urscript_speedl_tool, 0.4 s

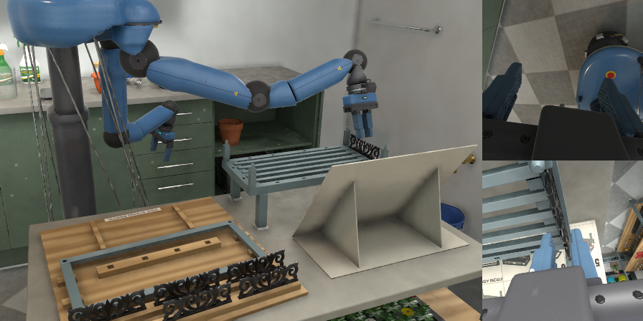R 387 444 1363, 15 93 -34, 93 -2 38, 22. L -358 761 1990, -25 97 5, 67 21 -71, 94. Base. Camera 1492, 1 37 93, 100 -2 0

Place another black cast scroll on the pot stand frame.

speedl(in_tool([-0.086, 0.010, -0.088, -0.30, 0.06, 0.77]), a=5) # right
rq_move(180) # right
speedl(in_tool([0.000, 0.000, 0.000, 0.00, 0.00, 0.00]), a=5) # left
rq_move(0) # left
set_base([0.000, 0.000, 0.000])
